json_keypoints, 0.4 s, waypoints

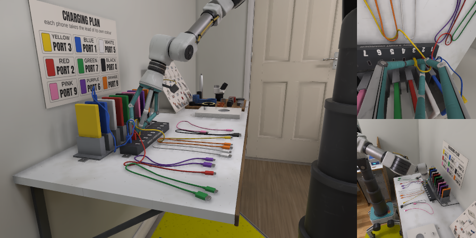R 583 -112 58, 26 30 -92, 41 83 38, 14, tips 0 -12 196, 7 -1 200, 18 11 195. Base. Camera 214 562 286, 30 -92 -25, -95 -30 -2
{"arm": {"points": [551.5, -148.1, 168.1, 575.8, -126.4, 51.4, 589.6, -98.5, 64.3], "thumb": [0.0, -11.6, 195.6], "index": [6.8, -0.8, 199.9], "middle": [18.5, 10.7, 195.3]}, "base": [0.0, 0.0, 0.000]}

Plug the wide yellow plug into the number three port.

{"arm": {"points": [551.8, -147.0, 159.5, 564.3, -149.4, 31.6, 601.6, -73.3, 66.7], "thumb": [0.0, 22.4, 180.3], "index": [-44.5, -25.7, 165.4], "middle": [46.7, -26.6, 165.5]}, "base": [0.3, 0.0, 0.000]}
